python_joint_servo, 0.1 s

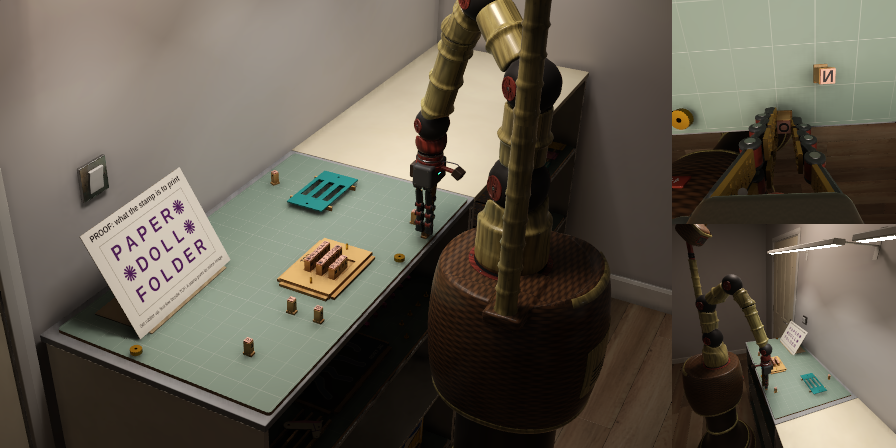R joints 37 -3 49 112 0 22 -35, 329 -222 960, -1 0 -100, -3 -100 0, 16. Torso joints 328. Base. Camera -510 1759 2228, 42 -75 -51, -87 -49 0
arm.servo_j([0.643, -0.045, 0.852, 1.956, 0.003, 0.384, -0.616])
arm.gripper.move(0.016)
torso.move(0.328)
base.move(0.000, 0.000, 0.000)

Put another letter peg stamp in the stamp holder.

arm.servo_j([0.644, -0.046, 0.851, 1.957, 0.003, 0.386, -0.617])
arm.gripper.move(0.010)
